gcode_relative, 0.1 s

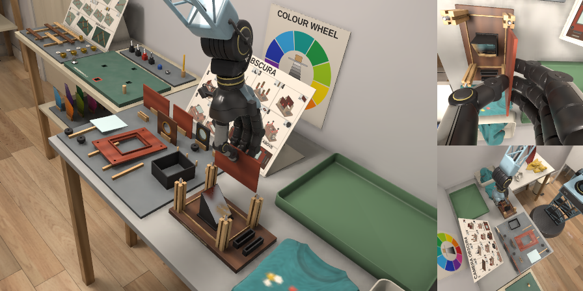R 667 -299 204, 10 -18 -98, 99 -1 10, 0, tips 0 -12 175, 30 9 178, 0 9 177, -30 8 178. Camera 55 -749 768, 62 52 -59, 69 -72 10

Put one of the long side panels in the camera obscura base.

G91 G1 X-0.1 Y-0.1 Z-2.4 A-0.1 B-0.2 C0.0 S0.0
